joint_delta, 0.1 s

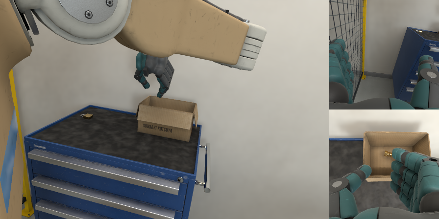R joints 4 84 108 52 -82 156, 482 -635 1197, 37 -45 -82, -73 -69 5, 45, tips 0 -43 181, 43 27 183, 14 27 183, -14 27 183, -43 27 183. L joints 5 34 65 131 -59 -7, 563 334 995, 70 -71 -7, -69 -70 18, 156, tips 0 97 180, 43 -93 183, 14 -93 183, -14 -93 183, -43 -93 183. Torso joints 680. Camera -247 -195 1381, 78 -54 -32, -53 -84 11

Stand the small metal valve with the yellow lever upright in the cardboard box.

R497479552427482545500t500500500i500500500m500500500r500500500l500500500 L499500501500501500500
